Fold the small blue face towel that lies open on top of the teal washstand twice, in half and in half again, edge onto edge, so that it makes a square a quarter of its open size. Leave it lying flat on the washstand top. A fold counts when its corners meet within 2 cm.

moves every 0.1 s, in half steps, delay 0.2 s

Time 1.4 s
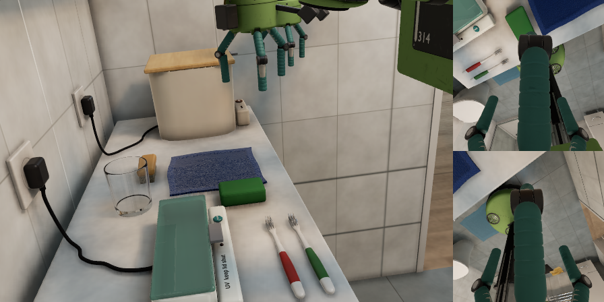C523 R532551506500600500490500600102e592470533 L509543425500600500490500600102e526498358

hold
R494510487488504502500 L506500485
R485524468470512505500 L514500460
R472542441449520510500 L524500428
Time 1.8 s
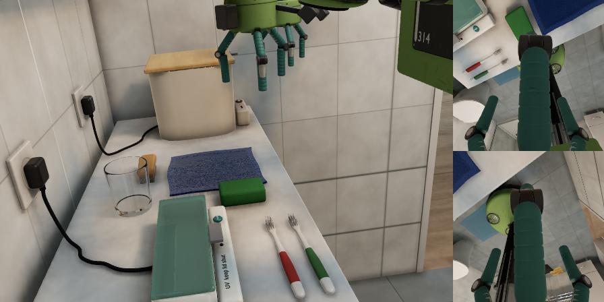C523 R532551506500600500490500600102e592470533 L509543425500600500490500600102e526498358

R457552418433528512500 L534500404
R444558396424528508500 L540500387
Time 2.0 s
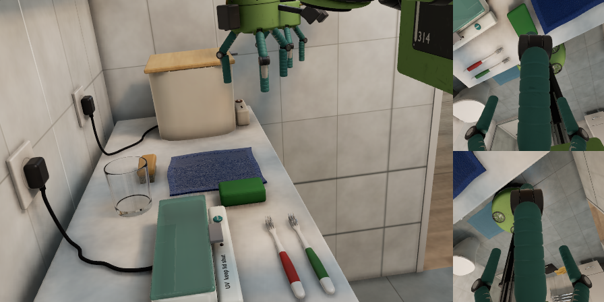C523 R531553504498600492493508599102e592472534 L510543422500600500490500600102e526498356

R436558380421528505500 L543500380
R430554367423524500500 L543500375
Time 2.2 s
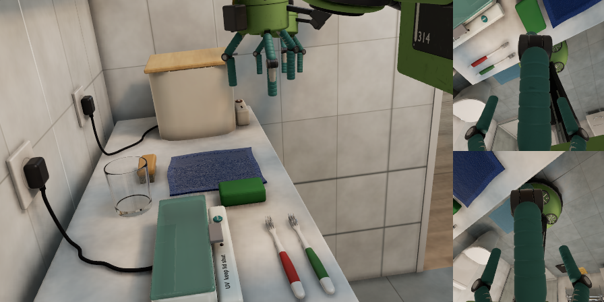C523 R527558497493596473500527596102e592478537 L513543414500600500490500600102e527498349

R430546361428520493500 L543500375
R432530361439516486500 L544500373
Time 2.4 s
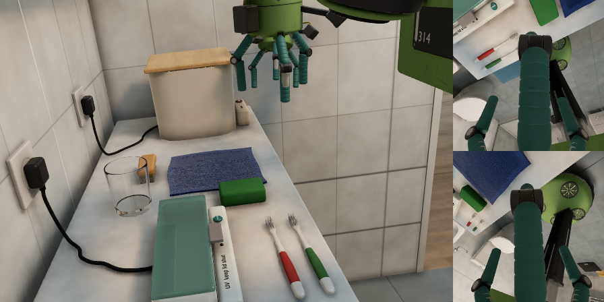C523 R522562487490588453507548588102e589487541 L516543404499600500490499600102e529499339

R435514367452514481500 L546500374
R443506389473512476500 L546500374e585508389
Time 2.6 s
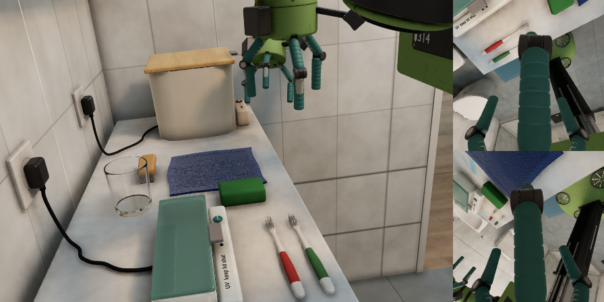C523 R516566476488577437512564576102e583498543 L520543394499600501490499600102e533500329

R454506421493512474500 L545500376
R467512459517514472500 L542500383
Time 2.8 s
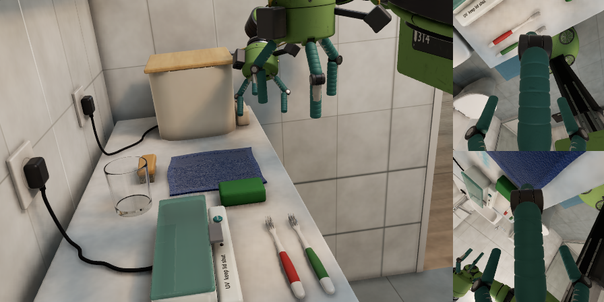C523 R511567465490568427519573566102e576511544 L523543384499600500490499600102e539501320

R478516491534516473500 L539500395
R487522521551522475500 L533500410
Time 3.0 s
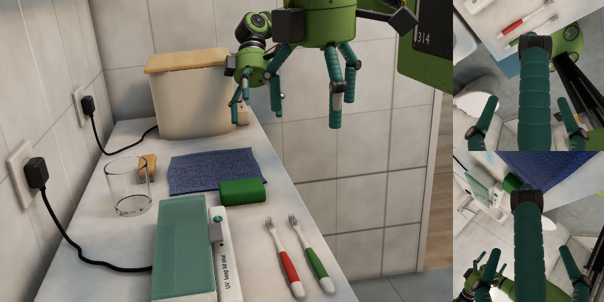C523 R507568459493567426526572564102e570523542 L527543374499600500490499600102e546502311

R492524546564526480500 L527500427
R501530569571532483500 L518500449
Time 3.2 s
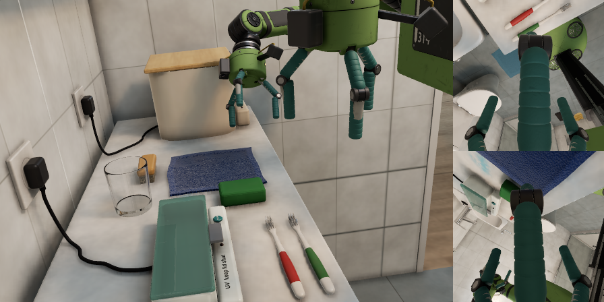C523 R506569458496575434535563569102e565529539 L530543365500600501490499600102e554503304

R509534585575534489500
R516536590570534491500
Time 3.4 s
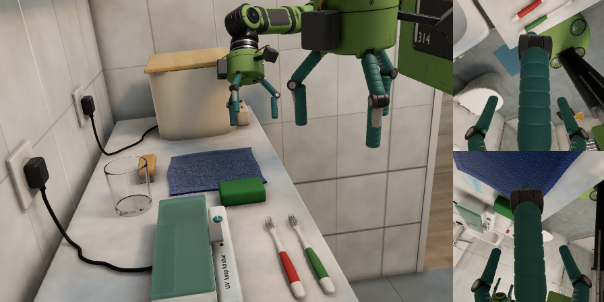C523 R505571462496585448543548576102e561530537 L532543359500600500490499600102e560504299

R517532588564532495500 L501500498
R514522568546526497500
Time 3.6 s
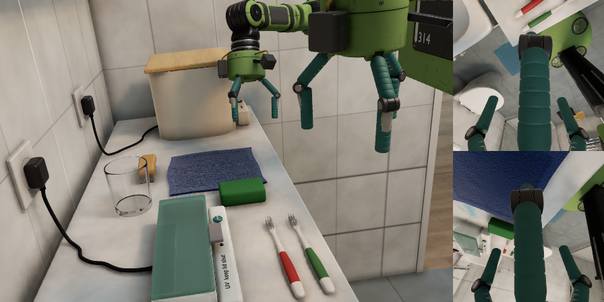C523 R506574469496594468552530580102e558530536 L533543357500600500490500600102e563505297

hold
R505504515511506500500
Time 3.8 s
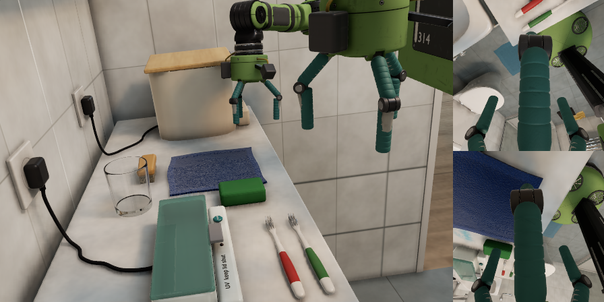C523 R507577476495599485560515579102e558529536 L533543357500600500490500600102e563505297

hold
hold
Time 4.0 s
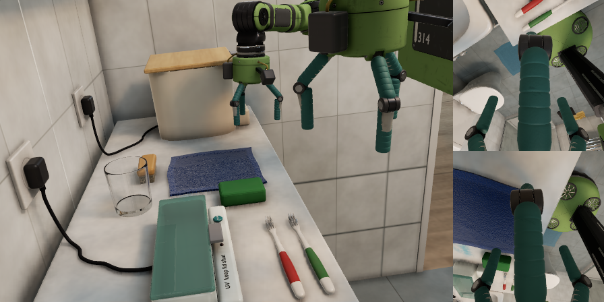C523 R508578479495600492563509577102e557529536 L533543357500600500490500600102e563505297

R500500500
R499502502500500500482
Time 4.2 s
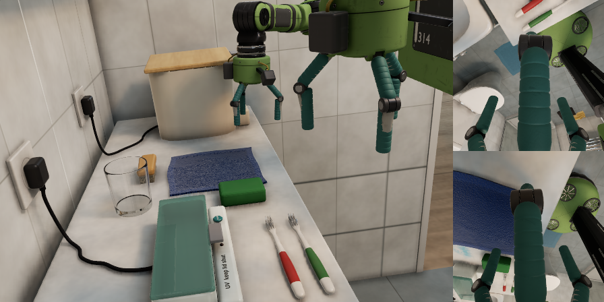C523 R508578479494600493563509577102e557529536 L533543357500600500490500600102e563505297

R496510505
R494522510500500500460
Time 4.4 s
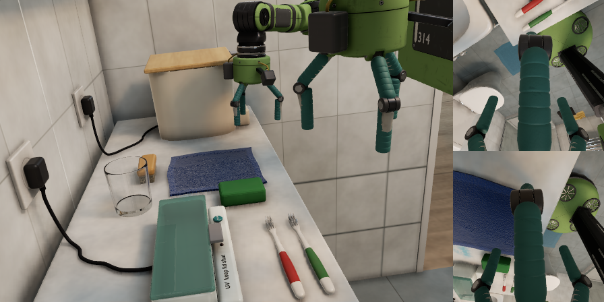C523 R508578479494600493563509577102e557529536 L533543357500600500490500600102e563505297

R492534516
R488540519500502500479
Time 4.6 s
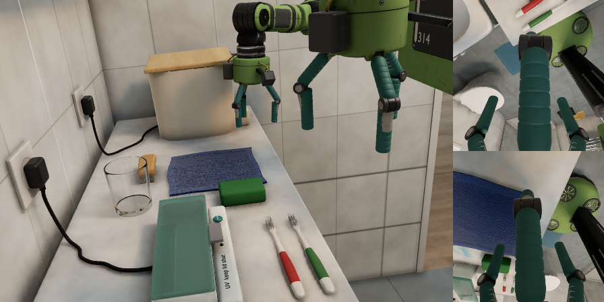C523 R508578480494600493563509577078e557529536 L533543357500600500490500600102e563505297

R488540519
R489536517500502500481
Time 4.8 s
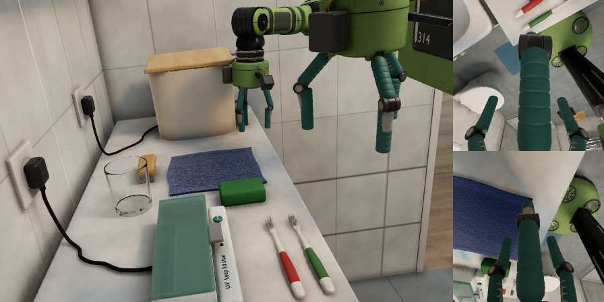C523 R507581481495600493563509577058e558530536 L533543357500600500490500600102e563505297

R492532516
R493524512
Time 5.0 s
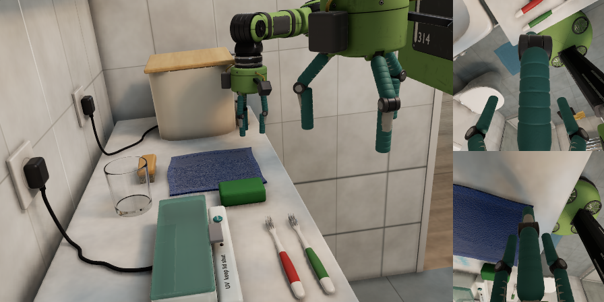C523 R506585483495600493564509577041e558530536 L533543357500600500490500600102e563505297

R495516507
hold
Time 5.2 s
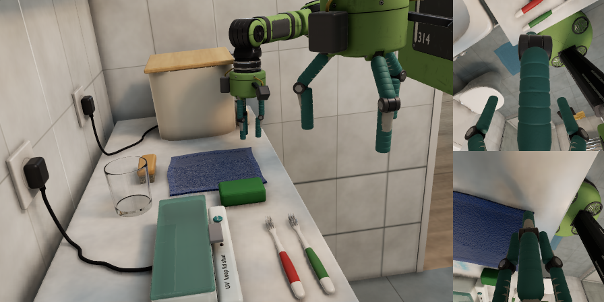C523 R505587484495600493564509577032e559531536 L533543357500600500490500600102e563505297

hold
R500500500
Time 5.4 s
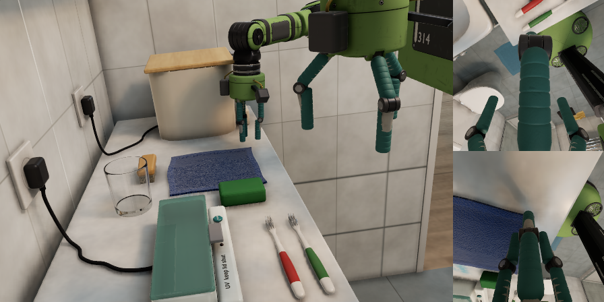C523 R505589484495600493564508576032e559531536 L533543357500600500490500600102e563505297

hold
hold
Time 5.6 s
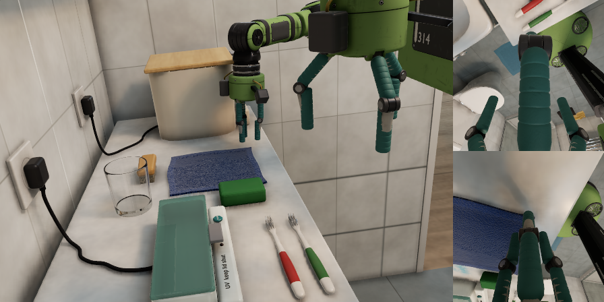C523 R505589484495600493564509576032e559531536 L533543357500600500490500600102e563505297

R500508500
R500520500
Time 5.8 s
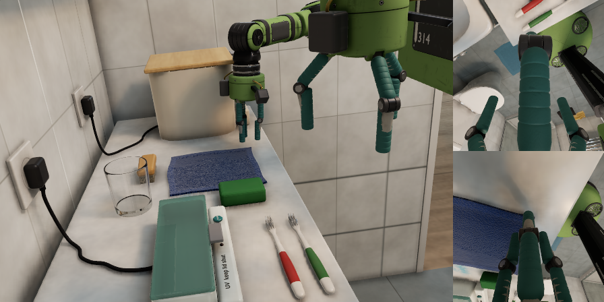C523 R505589484495600493564509576032e559531536 L533543357500600500490500600102e563505297

R500532500
R500536500
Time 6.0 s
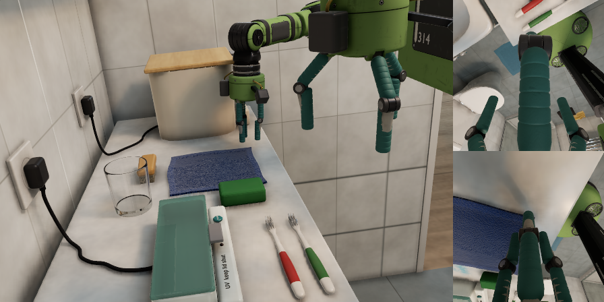C523 R505589484495600493564509576032e559531536 L533543357500600500490500600102e563505297

R500532500
R500526500
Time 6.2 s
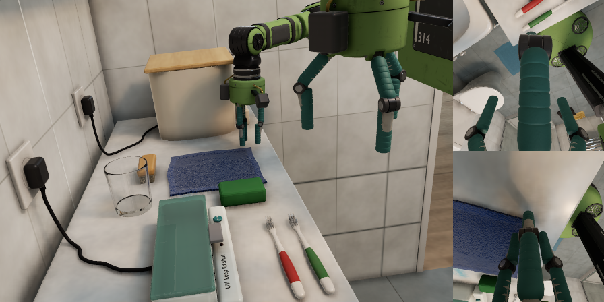C523 R505592484495600493564508576032e559532536 L533543357500600500490500600102e563505297

R500518500
R501512498500500500494
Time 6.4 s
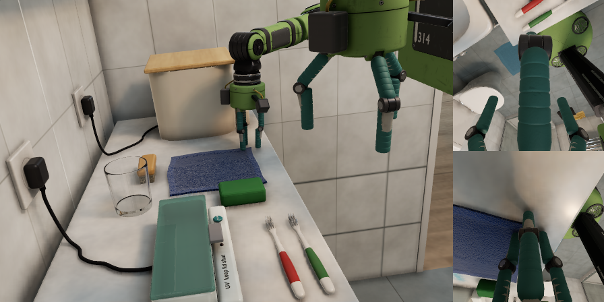C523 R505594485495600493564508576032e559533536 L533543357500600500490500600102e563505297

R499508497
R496508494497500501489
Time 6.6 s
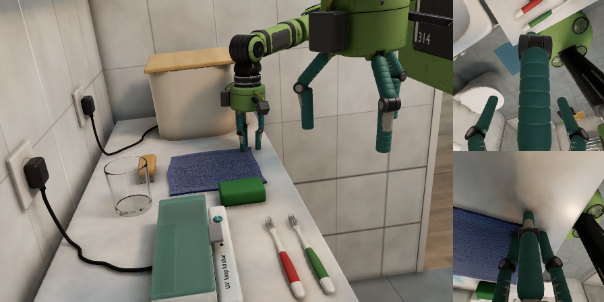C523 R505595485494600493564509576032e559533535 L533543357500600500490500600102e563505297

R492508493497500503500
R492508493494500504492
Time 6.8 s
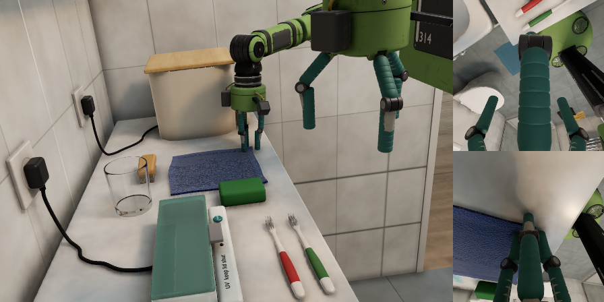C523 R505595484494600493564509577023e559533535 L533543357500600500490500600102e563505297

R490508492493500506500
R492508493491500505500
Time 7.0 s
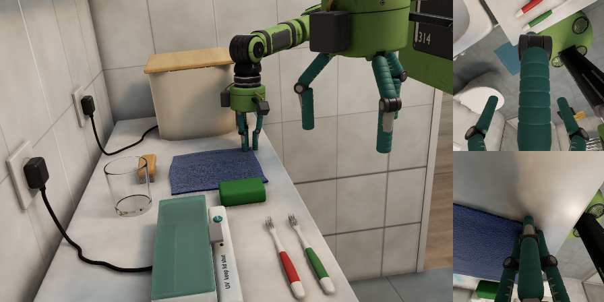C523 R505595484494600492564510576016e559534535 L533543357500600500490500600102e563505297

R494508493493500506495
R494508493494500504495
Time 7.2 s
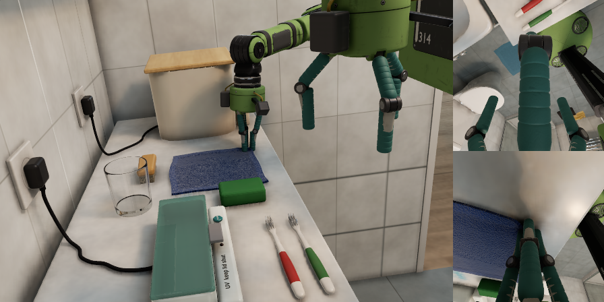C523 R504595483492599491564512576010e560534535 L533543357500600500490500600102e563505297

hold
hold
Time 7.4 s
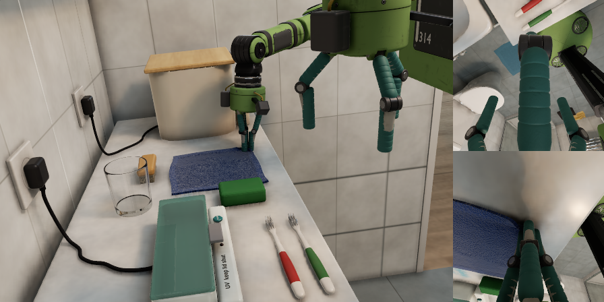C523 R504596483490599489563515576006e560533536 L533543357500600500490500600102e563505297

hold
R497508497500500500490
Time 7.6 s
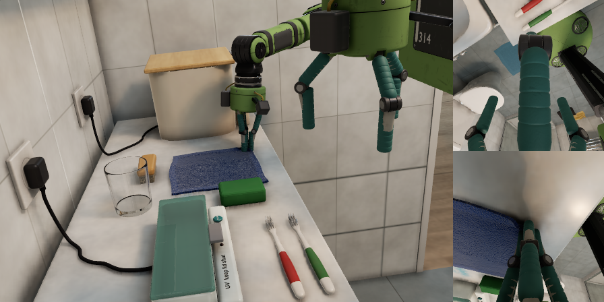C523 R504596483490599488563516576006e561533536 L533543357500600500490500600102e563505297

hold
hold
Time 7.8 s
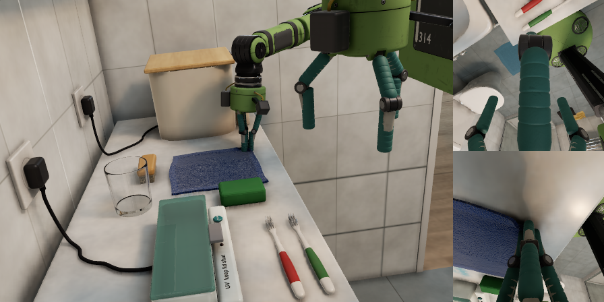C523 R504596483490599488563516576006e561533536 L533543357500600500490500600102e563505297

hold
hold
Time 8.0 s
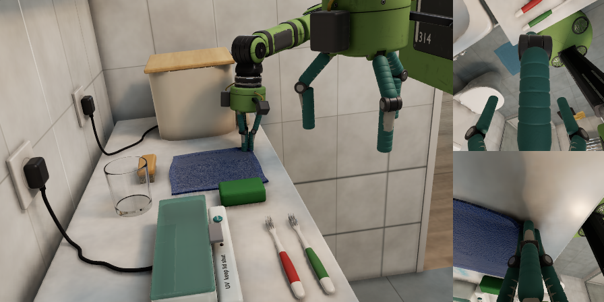C523 R504596483490599488563515576005e561533536 L533543357500600500490500600102e563505297

R492492493507500494500
R486474486514500486500
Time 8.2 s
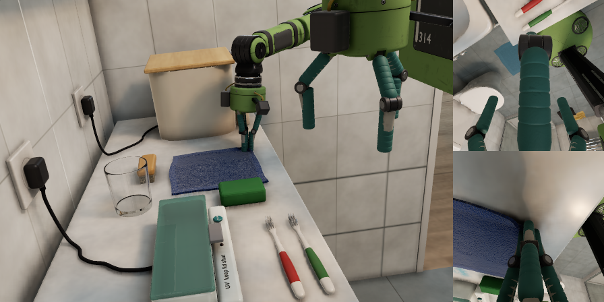C523 R504596483490599488563515576005e561533536 L533543357500600500490500600102e563505297

R479456477524498477500e420522447
R476442469531496471500
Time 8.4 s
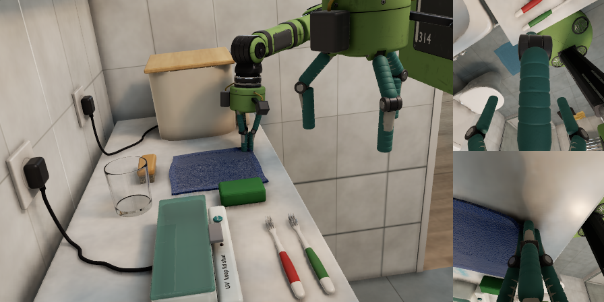C523 R503595482491599489563514576005e560533536 L533543357500600500490500600102e563505297

R471446460536492469500
R467456453537490467500e381496399
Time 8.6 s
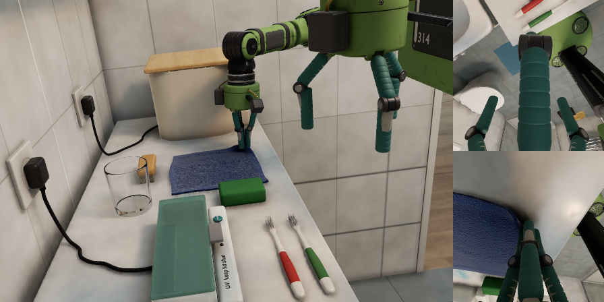C523 R501592480498600496564505577005e555536533 L533543357500600500490500600102e563505297

R463470442534484468500e382478391
R459478436531478469500e389460385
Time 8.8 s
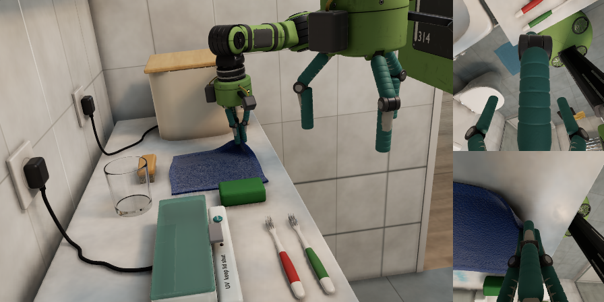C523 R499587477507600505562492578005e546537526 L533543357500600500490500600102e563505297

R459486430528470472500e403456382
R458490427526466474500e416452376
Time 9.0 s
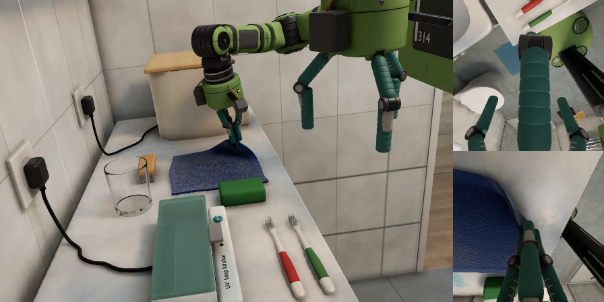C523 R496585473515598515557479579005e537536518 L533543357500600500490500600102e563505297

R459496425524462477500e427450370
R459500425525462480500e440450364
